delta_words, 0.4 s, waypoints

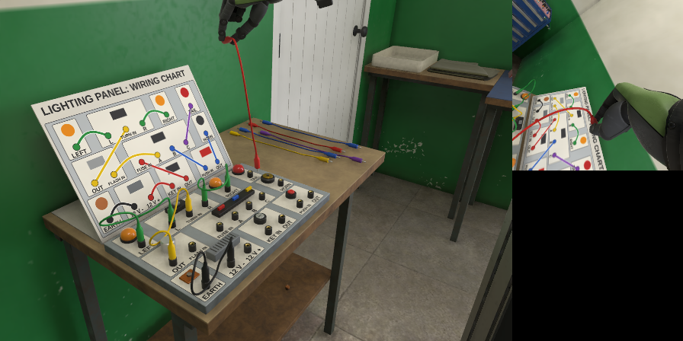R -52 132 817, -44 85 29, -87 -33 -36, 0, tips 16 37 124, 16 59 126, 7 45 62, -10 43 55. Camera 1332, 0 47 88, 100 -1 0

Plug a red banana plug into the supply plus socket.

R left 19 down 10 near 30 tipnear 16 ccw 9 tipright 2t504526488i505474488m500500501r500499501
